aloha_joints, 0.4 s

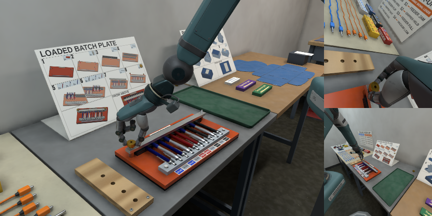R joints 3 44 109 -10 0, 632 -11 71, 0 0 -100, 100 -5 0, 10, tips 14 30 124, 15 64 125, 7 46 62. Torso joints 727. Base. Camera 569 596 460, -3 -91 -42, -100 1 5
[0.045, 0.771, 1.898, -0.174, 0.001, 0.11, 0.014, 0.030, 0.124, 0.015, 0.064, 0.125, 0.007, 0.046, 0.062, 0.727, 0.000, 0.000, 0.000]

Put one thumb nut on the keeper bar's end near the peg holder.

[0.045, 0.772, 1.898, -0.174, 0.000, 0.18, 0.014, 0.026, 0.124, 0.015, 0.068, 0.125, 0.007, 0.045, 0.062, 0.727, 0.000, 0.000, 0.000]
